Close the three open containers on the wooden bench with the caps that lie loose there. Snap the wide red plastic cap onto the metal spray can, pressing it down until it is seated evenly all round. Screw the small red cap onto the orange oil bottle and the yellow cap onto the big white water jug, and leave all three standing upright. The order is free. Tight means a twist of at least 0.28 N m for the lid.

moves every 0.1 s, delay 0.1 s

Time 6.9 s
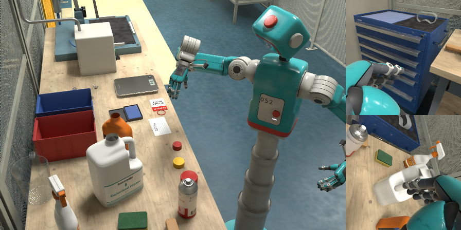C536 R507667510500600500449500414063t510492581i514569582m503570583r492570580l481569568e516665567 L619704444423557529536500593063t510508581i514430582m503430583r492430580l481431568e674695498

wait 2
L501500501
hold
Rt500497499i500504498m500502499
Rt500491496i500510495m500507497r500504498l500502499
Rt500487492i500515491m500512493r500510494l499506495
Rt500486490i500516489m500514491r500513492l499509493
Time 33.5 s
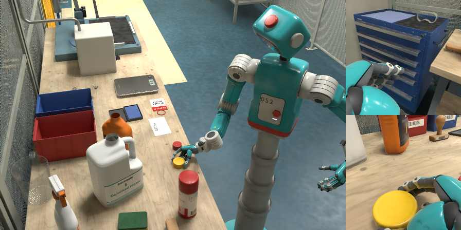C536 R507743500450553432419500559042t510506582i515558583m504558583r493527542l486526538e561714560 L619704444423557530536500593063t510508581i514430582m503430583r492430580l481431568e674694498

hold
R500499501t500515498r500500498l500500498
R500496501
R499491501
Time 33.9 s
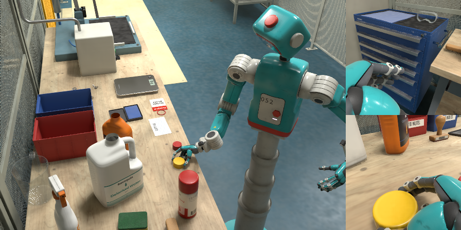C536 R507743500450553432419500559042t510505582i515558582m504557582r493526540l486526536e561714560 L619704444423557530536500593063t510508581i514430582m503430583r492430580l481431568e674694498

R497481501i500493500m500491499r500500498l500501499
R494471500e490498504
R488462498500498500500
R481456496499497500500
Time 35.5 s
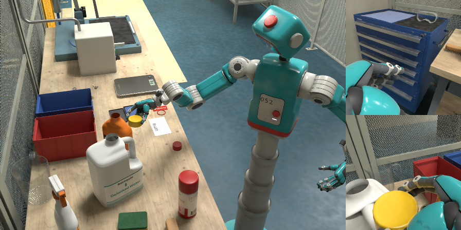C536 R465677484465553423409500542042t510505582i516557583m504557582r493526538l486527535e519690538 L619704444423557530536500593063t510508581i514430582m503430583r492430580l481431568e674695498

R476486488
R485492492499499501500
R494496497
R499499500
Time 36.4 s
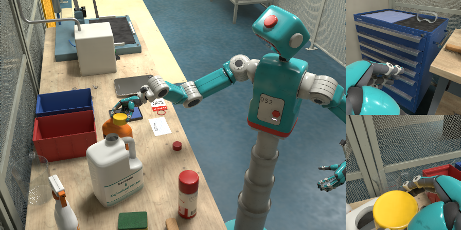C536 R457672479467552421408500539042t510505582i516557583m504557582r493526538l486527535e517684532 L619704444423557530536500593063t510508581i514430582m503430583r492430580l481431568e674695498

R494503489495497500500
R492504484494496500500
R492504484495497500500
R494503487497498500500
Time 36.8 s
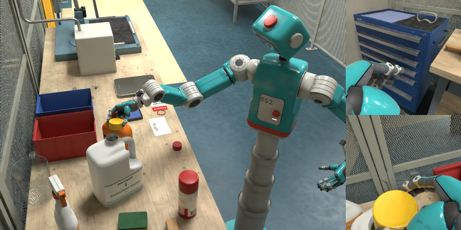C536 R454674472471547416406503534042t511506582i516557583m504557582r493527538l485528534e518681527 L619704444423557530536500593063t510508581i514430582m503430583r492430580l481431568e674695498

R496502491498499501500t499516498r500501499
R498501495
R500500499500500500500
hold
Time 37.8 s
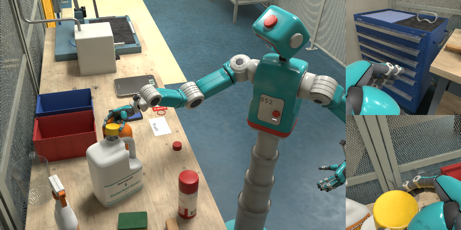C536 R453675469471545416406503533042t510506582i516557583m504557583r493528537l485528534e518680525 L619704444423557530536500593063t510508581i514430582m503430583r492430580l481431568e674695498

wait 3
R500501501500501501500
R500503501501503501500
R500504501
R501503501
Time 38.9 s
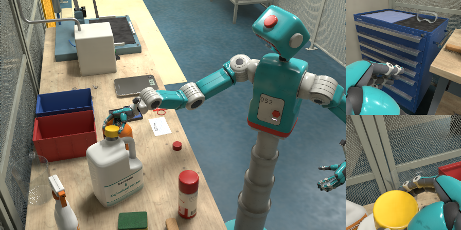C536 R452677468469546417407502536042t510506582i516557583m504557583r493528537l485528534e519680523 L619704444423557530536500593063t510508581i514430582m503430583r492430580l481431568e674695498

R500500499504500499500
R500500499506500497500
R501500499508500496500
R501500500509500497500
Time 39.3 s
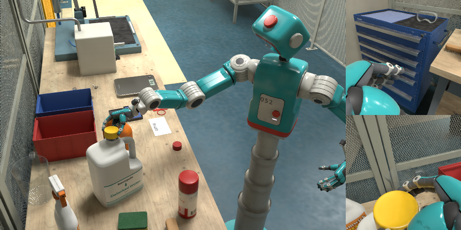C536 R451677467470552420407502536042t509506582i516557583m504557583r493528537l485528534e519676521 L619704444423557530536500593063t510508581i514430582m503430583r492430580l481431568e674695498

R501500500509500497500t502516498
R501500500508500496500
R501500501
hold
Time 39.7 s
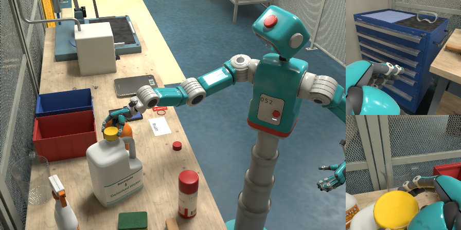C536 R451678467473563427407502536042t510506582i516557583m504557583r493528537l485528534e519670518 L619704444423557530536500593063t510508581i514430582m503430583r492430580l481431568e674695498

hold
hold
R502502502
R502504502
R501504502
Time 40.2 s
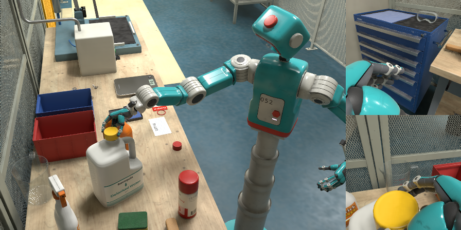C536 R451679467473563427407502536042t510506582i516557583m504557583r493528537l485528534e519671518 L619704444423557530536500593063t510508581i514430582m503430583r492430580l481431568e674695498

R501503502
R502504502
R502504501
R501505501501500500500
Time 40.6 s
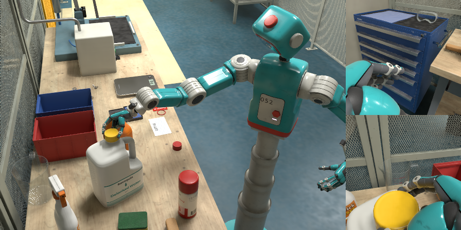C536 R451680467473563427407502536042t510506582i516557583m504557582r493528537l485528534e519672519 L619704444423557530536500593063t510508581i514430582m503430583r492430580l481431568e674695498

R501499501500500500500
hold
hold
R501500502
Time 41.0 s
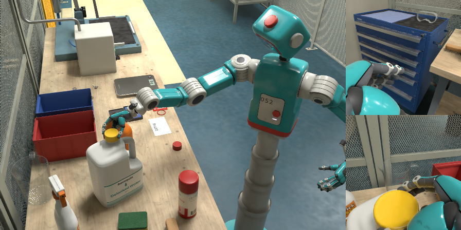C536 R451680467473563427407502536042t510506582i516557583m504557582r493528537l485528534e519672519 L619704444423557530536500593063t510508581i514430582m503430583r492430580l481431568e674695498

hold
hold
R502500501499505501500
R502501501498510502500t502522496i499491500m500488498
R502501501497514502500t503524495i499490500m499487498
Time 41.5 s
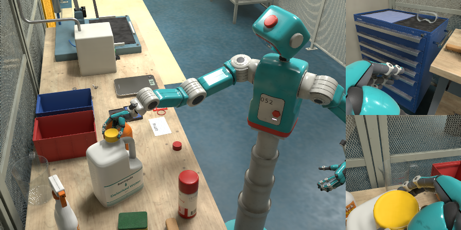C536 R451680467469562428409501541042t510506582i516557583m504557582r493528537l485528534e519673518 L619704444423557530536500593063t510508581i514430582m503430583r492430580l481431568e674695498

R503501501496517503500t503526494i498488499m499485497
R503501501496517503500
R503501501497514503500
R503501501498510502500
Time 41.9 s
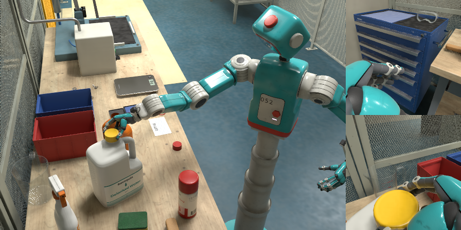C536 R452680467451557434420500560041t511506582i516557583m504557582r493528537l485528534e522674515 L619704444423557530536500593063t510508581i514430582m503430583r492430580l481431568e674695498

R502500501499507502500
hold
R502500502499501500500
Rt501525494i499487499
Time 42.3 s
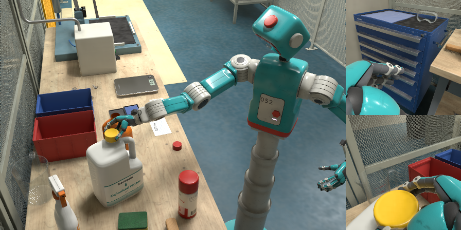C536 R452680467444555438425499567041t511507582i515557583m504557582r493528537l485528534e522673513 L619704444423557530536500593063t510508581i514430582m503430583r492430580l481431568e674695498

hold
Rt500519496i499490499m500488498
Rt500507500i500497500m500496500
R502500501t500499500i500501500m500501500
Rt500497500i500503500m500503500
Rt500495500i499505500m500505500
Rt499491499i499507500m500507500r500500502l500499502
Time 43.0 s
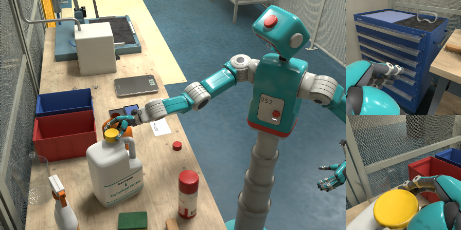C536 R452681467444555438425500567046t511504582i516560583m504560582r493528537l485528534e522673513 L619704444423557530536500593063t510508581i514430582m503430583r492430580l481431568e674695498

R501500502t499494500r500499502
Rt499497500i501500500m500500501r500499505l500499504
R501499503500499500500t499501500i500497500m500498500r500499502l500500502
R501499503499493501500m500497500l501499502
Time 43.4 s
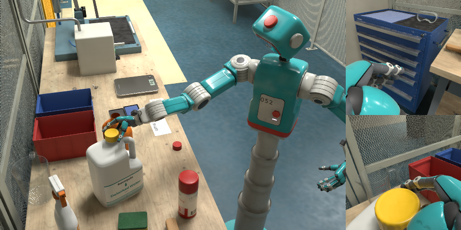C536 R452681467444555438425500567057t510497582i516565583m504565583r494527540l485527537e522673513 L619704444423557530536500593063t510508581i514430582m503430583r492430580l481431568e674695498

R500500503497485502500i500499500r500500501l501499502
R499501504495477502500r500500502
R498500504495472502500
R498500504494470502500
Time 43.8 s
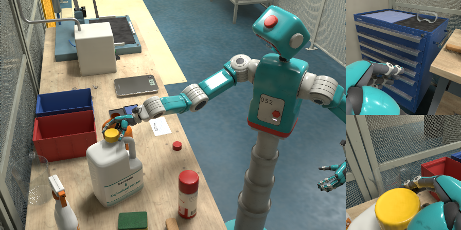C536 R452681467461551423411501545054t510499582i516563583m504563583r494527542l486526539e519679521 L619704444423557530536500593063t510508581i514430582m503430583r492430580l481431568e674695498

R498500503493471502500r500500501
R498499503494475501500
R499498503495481501500
R501499502497489501500
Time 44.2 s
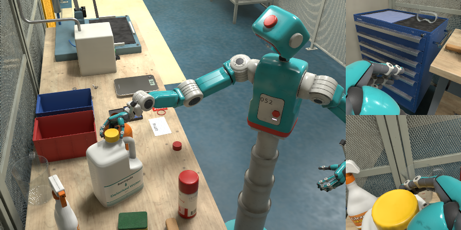C536 R451681467493543410400501508054t510499582i516563583m504563583r494527543l486526539e516675525 L619704444423557530536500593063t510508581i514430582m503430583r492430580l481431568e674695498

hold
R503499501
hold
Rt500507500i500496500m500495500
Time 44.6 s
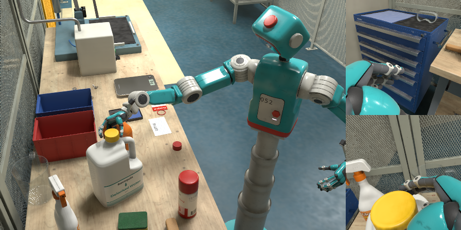C536 R451681467498541409400500502054t510499582i516563583m504563583r494527543l486526539e516674525 L619704444423557530536500593063t510508581i514430582m503430583r492430580l481431568e674695498

hold
Ri500496500m500495500
Rt500501500i500496500m500495500
Ri500496500m500495500
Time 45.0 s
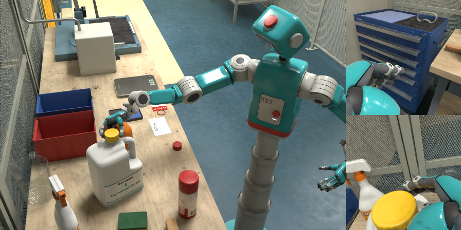C536 R451681467498541409400500502046t510502582i516559583m504558583r494527543l486526539e516674525 L619704444423557530536500593063t510508581i514430582m503430583r492430580l481431568e674695498

Ri500496500m501500500
R502499502500501500500i500496500m500501500
R503500502500506500500i500496500
R504500501500513500500t501518499i499493499m500492499
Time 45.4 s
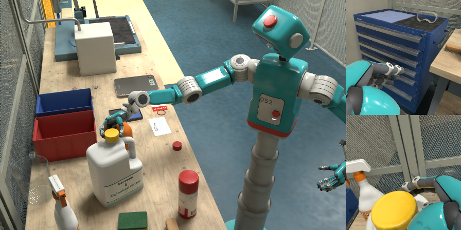C536 R451681467497541409400500504045t510501582i516555583m504557583r494527543l486526539e516676526 L619704444423557530536500593063t510508581i514430582m503430583r492430580l481431568e674695498

R505500500500520500500t502534493i498485498m500484496r500500498l500500499
R505500500500525500500t504544484i498478495m499478493l500500498
R504499501500528500500t504541484i498477494m499477492e509508487
R504499501500529500500i498475493m499476491r500500498
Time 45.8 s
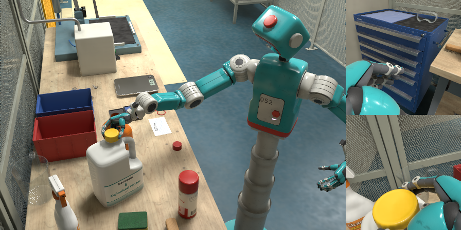C536 R451681467470542414406500533040t510506582i516555583m504557583r494527541l486526538e519682524 L619704444423557530536500593063t510508581i514430582m503430583r492430580l481431568e674695498

R504499501499528501500l501500498
R504499501499527501500t504540483r500500498
R504499501500524500500
R504498501500518500500
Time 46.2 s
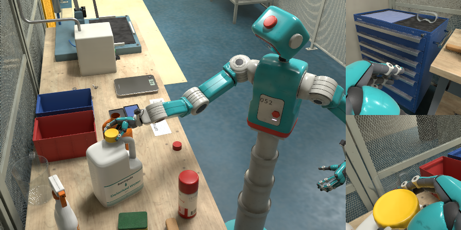C536 R451681467438541433426500568039t510506582i517555583m505556582r494527539l487526536e523679514 L619704444423557530536500593063t510508581i514430582m503430583r492430580l481431568e674695499

R504498501500510500500m498476492r500500498l500500499
hold
hold
R503499502501500500500
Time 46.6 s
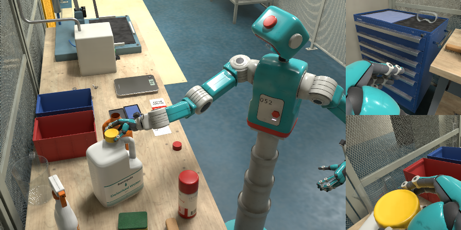C536 R451681467430541441435500576039t509506582i517555583m503556583r494527538l486526535e525675511 L618704444423557530536500593063t510508581i514430582m503430583r492430580l481431568e674695499

hold
hold
Rt504532490i497481496m501481495r500501500
R504499503t501512499i499494500m500493499r500501500
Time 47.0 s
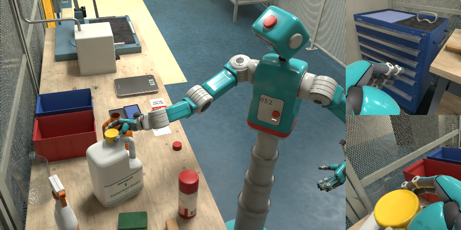C536 R451681467430541441435500576040t509506582i516555583m503556583r494527538l486526535e525675511 L619704444423557530536500593063t510508581i514430582m503430583r492430580l481431568e674695499

Rt500499500i500501500m500501500r500499500
Rt500497500i501503500m499503500r500499500
Rt500495500i501504500m499504500
R503499502t500489499i500509500m500510500r500500502l500500502
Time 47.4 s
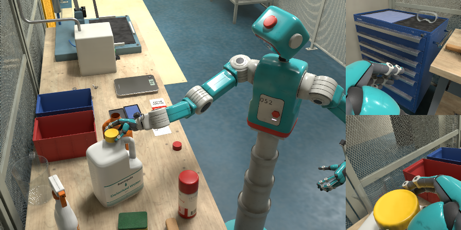C536 R452681467430541441435499576047t509503582i517559583m503560583r494526538l486526535e525675511 L619704444423557530536500593063t510508581i514430582m503430583r492430580l481431568e674695499

Rt500493500i499509500
Rt501497500i499503500m501503500r500500504l500500504
R501500503500499500500t501502501i499497500m501496500l500500502
R501500503500493500500l500500502
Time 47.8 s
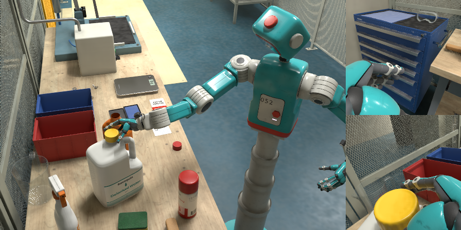C536 R452681467431541441435499576059t510497582i516564583m504566583r494526541l486525538e525676511 L619704444423557530536500593063t510508581i514430582m503430583r492430580l481431568e674695498

R500500504499487500500t500502500r499500502
R499500505500480500500
R498499504500475500500
R498499504500473500500
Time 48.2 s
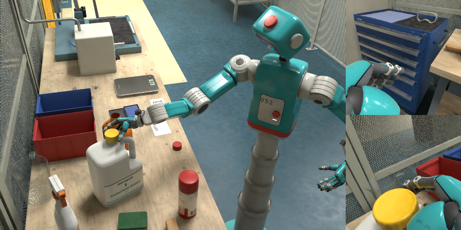C536 R452681467449542424417500556054t510499582i515563583m504563583r493526543l486525539e522682519 L619704444423557530536500593063t510508581i514430582m503430583r492430580l481431568e674695498

R499499503500472500500
R499499502500472500500
R499499502500473499500
R498499502499477499500
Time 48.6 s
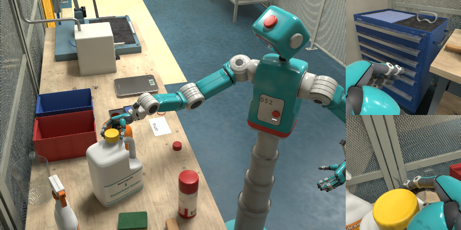C536 R451681467483542411402500518054t510499582i515563583m504563583r493526543l486525539e517679526 L619704444423557530536500593063t510508581i514430582m503430583r492430580l481431568e674695498

R499498502499482500500
R501498502499490501500
hold
R503499501500499500500
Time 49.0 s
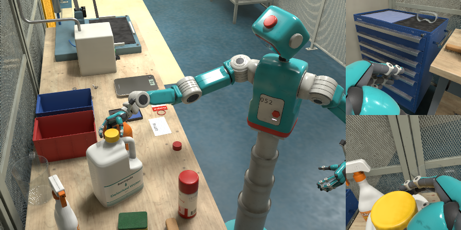C536 R451681467498541409400500502054t510499582i515563583m504563583r493526543l486525539e516674526 L619704444423557530536500593063t510508581i514430582m503430583r492430580l481431568e674695498

hold
hold
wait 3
R503499501
hold
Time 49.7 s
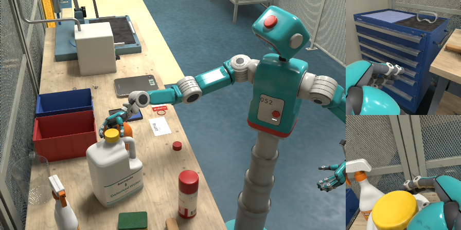C536 R451681467499541409400500502054t510499582i515563583m504563583r493526543l486525539e516674526 L619704444423557530536500593063t510508581i514430582m503430583r492430580l481431568e674695498

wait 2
Rt500506500i500496500m500496500
hold
Rm500496500
Rt500505500i500496500m500495500
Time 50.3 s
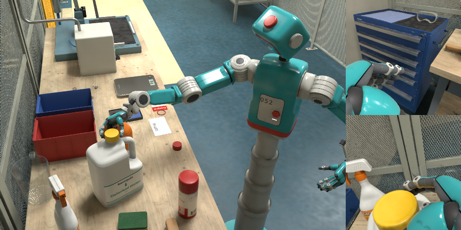C536 R451681467499541409400500502046t510503582i515559583m504559583r493526543l486525539e516675526 L619704444423557530536500593063t510508581i514430582m503430583r492430580l481431568e674695498

Rt500501500m500495500
Ri500497500m500500499
R502499502500504500500t500508500m500497499
R503500502500510500500t501526495i499490499m500489497r500501499l500501499
R504500501501517500500t504540487i499482497m500481495r500500498l501500498
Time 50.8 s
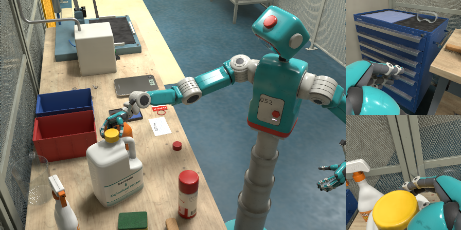C536 R451681467493541409400500508042t510505582i516557583m504558582r493526543l486526539e516677527 L619704444423557530536500593063t510508581i514430582m503430583r492430580l481431568e674695498

R504500501500523500500t504542483i498479496m499479494
R504500501499526500500t504541482i498477495m499476493r500500498l501500498
R504500501499528500500r500500498e510505483
R504500501500529500500l500500498e510498478
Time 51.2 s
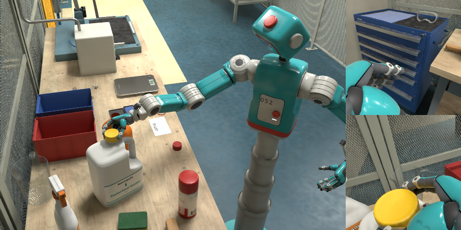C536 R452681467461542418410500543040t510507582i516556583m504558582r493526541l486526536e520682523 L619704444423557530536500593063t510508581i514430582m503430583r492430580l481431568e674695498

R504500500500528500500r500500498
R504499500500525500500
R504499500500521500500
R504499501500515500500
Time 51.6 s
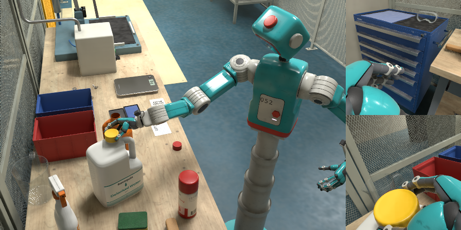C536 R451681467434541437431500572040t510507582i516556583m504558582r493526539l486526535e524677513 L619704444423557530536500593063t510508581i514430582m503430583r492430580l481431568e674695499

hold
hold
R503499502500500500500
hold
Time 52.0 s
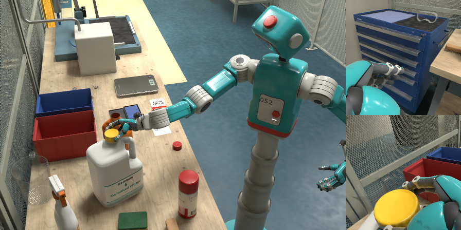C536 R451681467430541441436500577040t510507582i516556583m504558582r493526539l486526535e524675511 L619704444423557530536500593063t510508581i514430582m503430583r492430580l481431568e674695499

hold
Rt502523495i499488499m500487498
Rt501500500i500499500m500499500
Rt500498500i500502500m500502500
Rt500496499i500504500m500504500
R503499502t500487498i500509500m500510500r500500501l500500501
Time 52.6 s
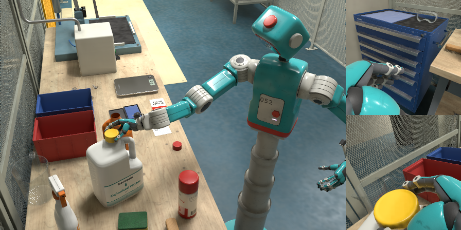C536 R452681467430541441436500576046t510505582i516560583m504561583r493526539l486526535e525675511 L619704444423557530536500593063t510508581i514430582m503430583r492430580l481431568e674695499

Rt500489499i500511499m500511500l500500502
Rt500494500i500507499m500506500r500501503
Rt500501501i499498500m500498500
Rt500504501i499494501m500493500l500500501
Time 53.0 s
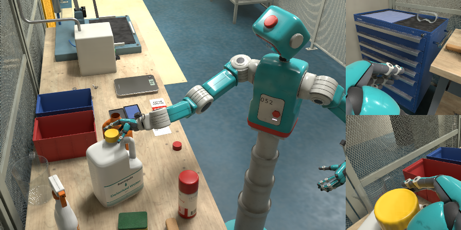C536 R452681467430541441436500577063t510495582i516568582m504569583r493527541l486526537e525675511 L619704444423557530536500593063t510508581i514430582m503430583r492430580l481431568e674695498

Rr500500501
Rr500500501l500500501
Rr500500501
R501500503500496500500r500500501l501500501
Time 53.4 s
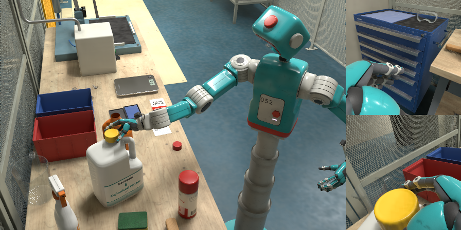C536 R452681467430541441436500577055t510498582i515563583m504563583r493527542l485526538e525675511 L619704444423557530536500593063t510508581i514430582m503430583r492430580l481431568e674695498

R501500503500490500500
R500500504500483500500r500500501l500500501
R498500505500477500500l500500501
R498499505500474500500
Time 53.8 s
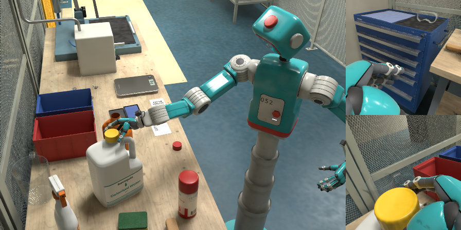C536 R452681467446542427420500560055t510499582i515563583m504563583r493527543l486526539e522681518 L619704444423557530536500593063t510508581i514430582m503430583r492430580l481431568e674695498

R498499503500472500500
R499499502500472500500
R499499502499472499500
R499499502499475499500
